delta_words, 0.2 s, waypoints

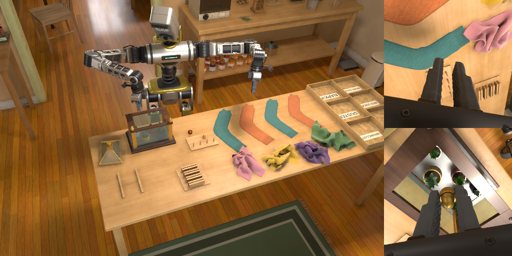R -267 1212 1418, 1 100 0, 17 0 99, 20. L 386 1133 1494, -3 96 -29, -5 -29 -96, 14. Base. Camera 1449, 2 69 72, 100 -3 0

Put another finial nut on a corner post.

R left 54 down 19 away 4 tipaway 0 close 20 L right 0 tipaway 0
